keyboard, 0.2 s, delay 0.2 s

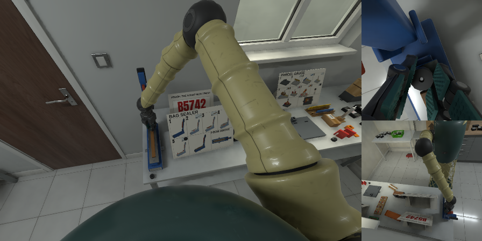R -199 740 590, -3 99 14, 87 9 -48, 24. Base. Head -8 49. Camera 847, 0 76 65, 100 0 0

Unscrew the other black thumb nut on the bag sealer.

> i1 q23 l3 x5
